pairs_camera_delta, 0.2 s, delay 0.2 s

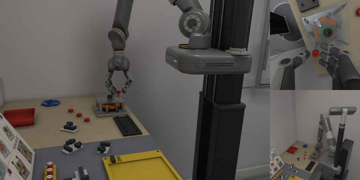R -86 -5 1347, -2 96 28, -100 -3 4, 32, tips 0 -28 176, 30 26 178, 0 27 178, -30 26 178. Base. Camera 467, 2 -96 -28

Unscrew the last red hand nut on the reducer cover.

position x=-1 y=+1 z=-2 rotation rx=-0.9 ry=+50.0 rz=+14.4 grip=-1 thumb thumb_x=+0 thumb_y=+0 thumb_z=+0 index index_x=+0 index_y=+0 index_z=+0 middle middle_x=+0 middle_y=+0 middle_z=+0 ring ring_x=+0 ring_y=+0 ring_z=+0 | base forward=+0 left=+0 turn_left=+0.0
